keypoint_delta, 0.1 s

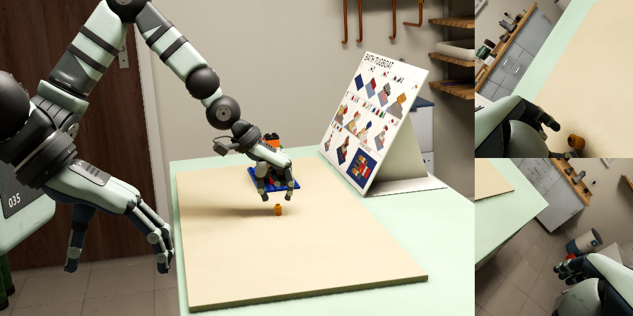R -149 276 634, 0 100 0, 100 0 -1, 81, tips 13 -10 103, 18 89 104, 3 89 105, -11 90 102. L 44 437 1264, 0 100 0, -99 0 13, 20, tips 13 -16 105, 13 -61 106, 5 -36 62, -8 -34 55. Base. Camera 490, -2 27 96, 100 8 0

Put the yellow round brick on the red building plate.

R500500500 L500509498504500499495500501t500498500i500501500m500500500r500500500 B500500500
